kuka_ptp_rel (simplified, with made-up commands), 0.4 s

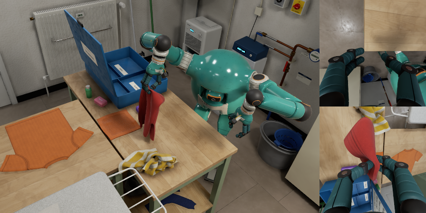R joints 161 63 -94 72 107 -107 69, 582 -215 1118, 24 -13 -96, 85 -45 28, 0, tips 0 -5 141, 12 10 145, -12 10 145. L joints 118 76 -52 102 -65 107 -57, 478 205 961, -9 -16 -98, -46 -87 18, 39, tips 0 28 146, 12 -28 147, -12 -28 147. Torso joints 305. Base. Camera 1546 273 1925, -70 -31 -64, -44 90 4

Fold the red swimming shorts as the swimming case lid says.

R: PTP_REL {A1 -0.92, A2 0.70, A3 -1.99, A4 0.14, A5 -0.77, A6 3.05, A7 -1.34}
L: PTP_REL {A1 0.16, A2 -0.03, A3 0.03, A4 -0.04, A5 0.05, A6 0.11, A7 0.07}
L: GRIP(38.5)
SET_torso({t1 -0.8})
